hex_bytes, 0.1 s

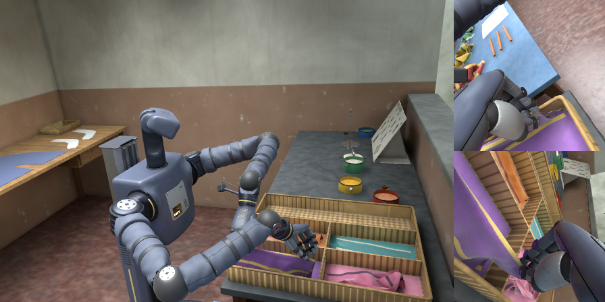R 192 727 967, 50 85 -16, 33 -1 95, 0, tips 15 36 123, 21 48 125, 4 43 124, -13 47 122, -28 49 110. L -15 721 1028, -1 100 -2, 35 2 94, 0, tips 15 -35 123, 21 -48 124, 4 -46 125, -13 -47 122, -27 -49 109. Base. Camera 1630, -3 34 94, 100 8 0

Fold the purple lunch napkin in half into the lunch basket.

819821828800800800FFF8008008008008008008008008008008008008008008007FB83181B800800800FFF800800800800800800800800800800800800800800800800800800
